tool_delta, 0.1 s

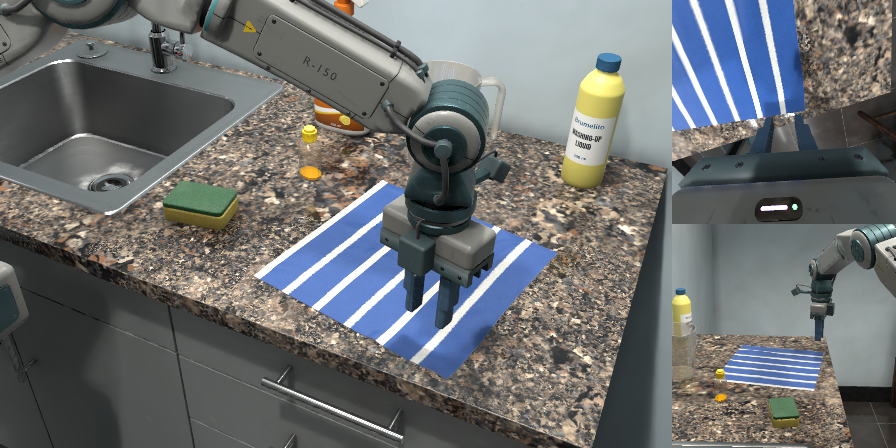R 104 536 585, 0 100 0, 74 0 -67, 30. Camera 614, 0 59 81, 100 0 0

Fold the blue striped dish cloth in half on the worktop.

R495521526499500500500
